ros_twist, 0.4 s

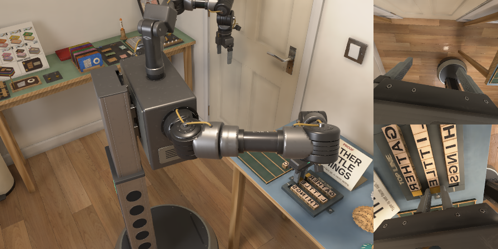R 519 -288 32, 0 0 -100, -98 -19 0, 23. L 524 426 225, 0 0 -100, 0 -100 0, 110. Base. Camera -189 -1001 1070, 25 73 -63, 93 -36 -4

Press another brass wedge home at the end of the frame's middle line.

right_twist: {linear: {x: 0.001, y: 0.001, z: -0.019}, angular: {x: 0.00, y: 0.00, z: 0.00}}
right_gripper: {position: 0.000}
left_twist: {linear: {x: 0.000, y: 0.000, z: 0.000}, angular: {x: 0.00, y: 0.00, z: 0.00}}
left_gripper: {position: 0.110}
cmd_vel: {linear: {x: 0.000, y: 0.000}, angular: {z: 0.000}}
